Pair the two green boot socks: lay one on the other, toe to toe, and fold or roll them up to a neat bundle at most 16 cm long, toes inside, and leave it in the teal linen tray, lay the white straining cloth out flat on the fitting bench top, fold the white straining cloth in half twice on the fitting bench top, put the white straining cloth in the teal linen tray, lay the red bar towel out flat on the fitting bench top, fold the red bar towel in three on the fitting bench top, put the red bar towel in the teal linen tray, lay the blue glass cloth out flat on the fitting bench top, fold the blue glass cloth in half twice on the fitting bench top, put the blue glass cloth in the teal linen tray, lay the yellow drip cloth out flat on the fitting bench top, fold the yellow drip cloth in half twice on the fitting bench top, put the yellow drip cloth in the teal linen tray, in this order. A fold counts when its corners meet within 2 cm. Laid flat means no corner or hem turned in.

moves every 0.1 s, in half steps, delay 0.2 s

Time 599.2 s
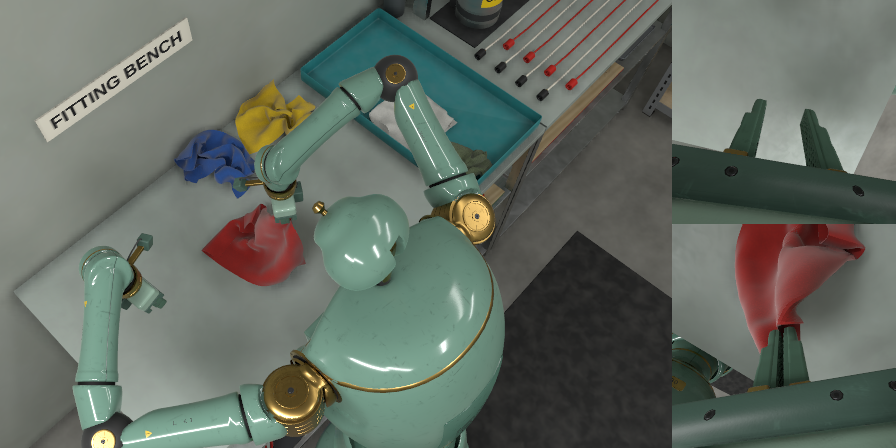C561 R477850445502600500479500598003e543769475 L412839393514597519577501436036e418802307

Re474518495 Le502490549
Re474520495 L510498500501502502500e502490549
Re474522495 Le502494549
Re475520494 Le503494550
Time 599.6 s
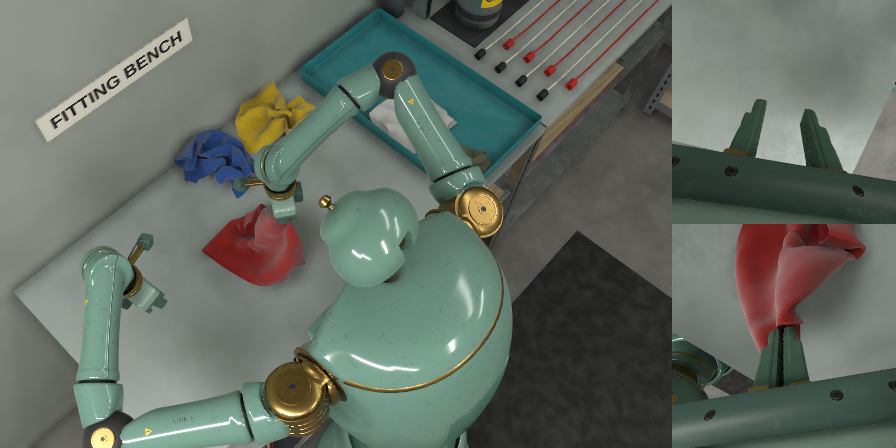C561 R477850445501600500479500598003e542765474 L412839393515597519577501436036e420798306

R504500495e474520492 L513498500501504502500e504492552
R505500494501498502500e476520491 L516496501e504490552
R506500495e476520491 L517496500e504490552
R506500495e477522490 L517496500501506502500e505492554
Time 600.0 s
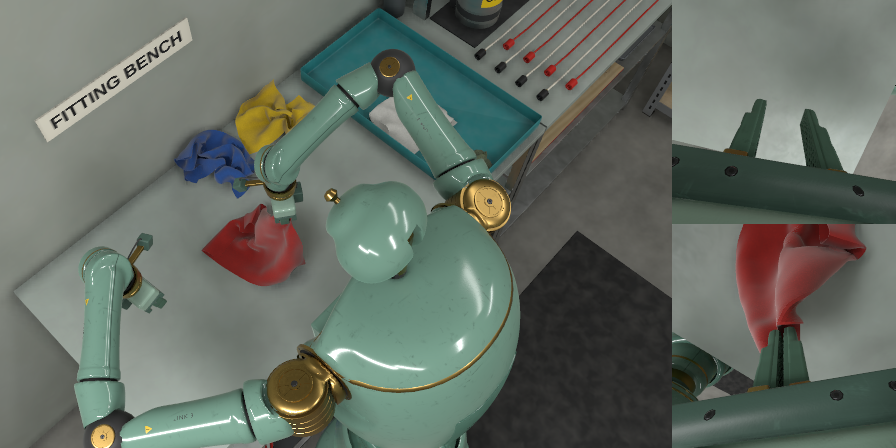C561 R477850445502600500479500598003e541762473 L412839393514597519577501436036e422794305

R505500494500500500500e476522488 L518496501e507490555
R507500492e476520485 L521496502e507488555
R508500494500498500500e476520485 L521496502503506500500e506488558
R508502494e478522484 L522494503e506490558
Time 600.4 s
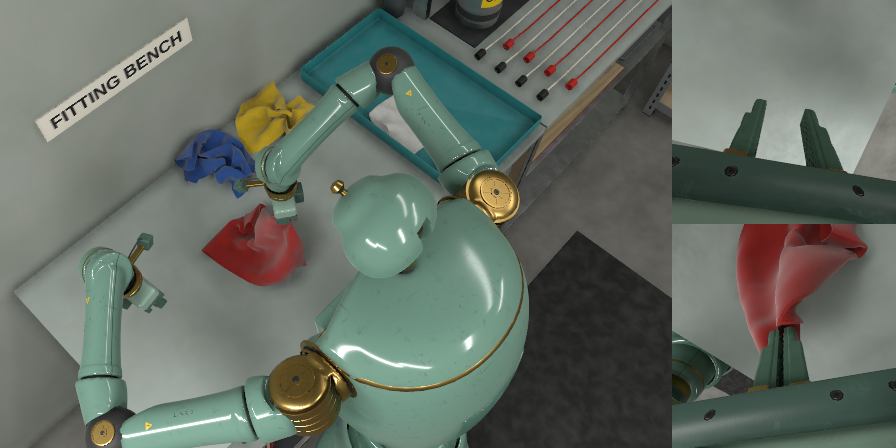C561 R477850444501600500479500598003e540759471 L412839393514597519577501436036e424789305

R508502491e478524484 Le506492561
R509500488e479526486 Le506496561
R510500487500496500500e480528487 L525492504e503500560
R512500489e480528487 L526492505504510502500e503502560
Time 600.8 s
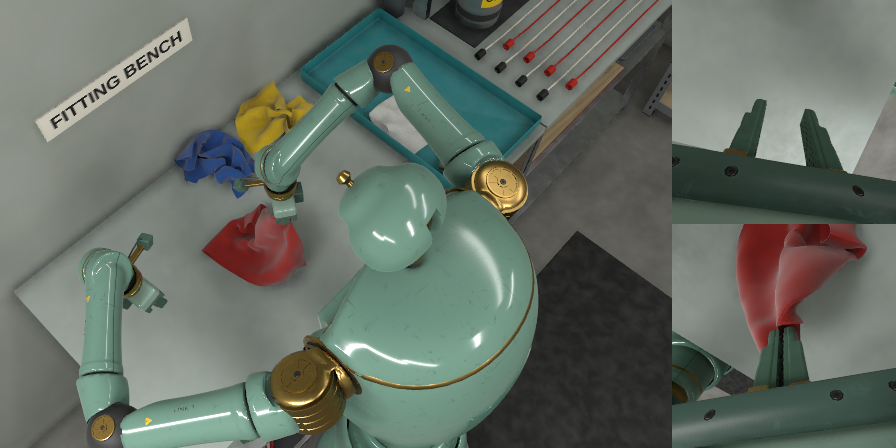C561 R477850444502600500479500598003e540756470 L412839393515597519577501436036e426784305

L528492504
R512498486e480530487 L529490506e501504562
hold
hold
